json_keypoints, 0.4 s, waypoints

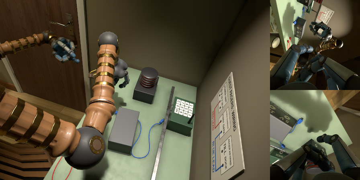R 645 -48 155, 21 6 -98, 66 72 19, 0, tips 0 35 115, 22 0 179, 0 -7 139, -22 0 179. L 508 195 191, 29 -96 4, 87 28 39, 0, tips 0 -35 115, 22 0 179, 0 6 140, -22 0 179. Base. Camera 317 -643 832, 42 55 -72, 86 -49 13
{"right": {"points": [620.0, -55.0, 272.5, 638.7, -54.8, 153.6, 652.0, -40.3, 157.4], "thumb": [0.0, 34.7, 115.2], "index": [21.8, -0.3, 178.5], "middle": [0.0, -6.8, 139.1], "ring": [-21.6, 0.1, 178.6]}, "left": {"points": [473.0, 309.6, 186.3, 516.4, 197.6, 195.2, 498.9, 192.0, 187.3], "thumb": [0.0, -35.1, 115.4], "index": [22.5, 0.0, 179.2], "middle": [0.0, 6.1, 139.7], "ring": [-22.4, 0.0, 179.2]}, "base": [0.0, 0.0, 0.000]}

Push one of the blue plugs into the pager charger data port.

{"right": {"points": [619.0, -53.9, 270.5, 637.4, -64.9, 152.1, 643.7, -45.9, 152.9], "thumb": [0.0, 33.6, 118.5], "index": [21.6, -0.3, 178.6], "middle": [0.0, -12.6, 131.2], "ring": [-21.6, 0.1, 178.0]}, "left": {"points": [487.3, 283.1, 179.0, 530.6, 171.6, 192.5, 513.0, 165.6, 185.2], "thumb": [0.0, -33.3, 119.5], "index": [22.3, 0.0, 179.2], "middle": [0.0, 12.3, 131.2], "ring": [-22.3, 0.0, 179.2]}, "base": [0.1, -0.1, 0.000]}
